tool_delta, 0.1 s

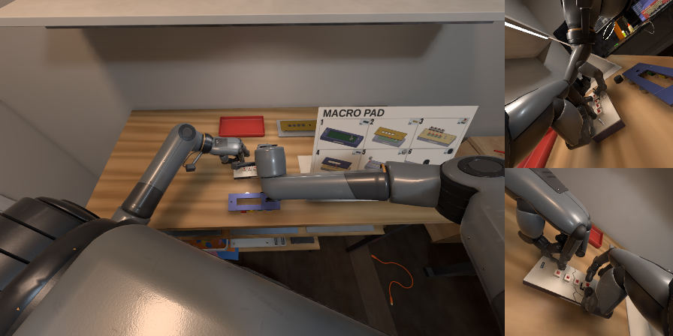R 35 570 390, 0 100 3, 8 -3 100, 3, tips 17 31 108, 25 57 110, 6 45 64, -14 43 57. L -35 566 404, 41 91 5, -91 41 -10, 0, tips 23 -44 81, 24 -50 125, 6 -44 75, -13 -41 67. Head 22 56. Camera 596, 0 83 56, 100 0 0

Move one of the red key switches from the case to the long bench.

R500501501500500500497t502514493i499485491m500500500r500500500 L500502503499500500500t500500500i500498500m500500501r500500500
